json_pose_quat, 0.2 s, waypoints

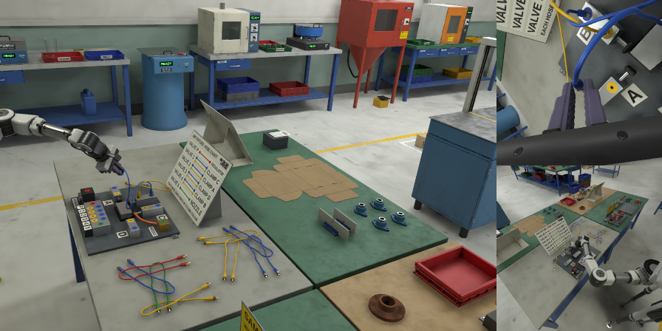R 865 172 175, 50 34 -79, -42 -71 -57, 12. Base. Camera 759 -1545 1003, 34 84 -43, 93 -35 5
{"arm": {"position": [0.865, 0.172, 0.175], "rotation": [0.254, -0.902, 0.287, -0.199], "gripper": 0.012}, "base": [0.000, 0.000, 0.000]}

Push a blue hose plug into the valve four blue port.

{"arm": {"position": [0.855, 0.149, 0.173], "rotation": [0.221, -0.920, 0.222, -0.235], "gripper": 0.000}}
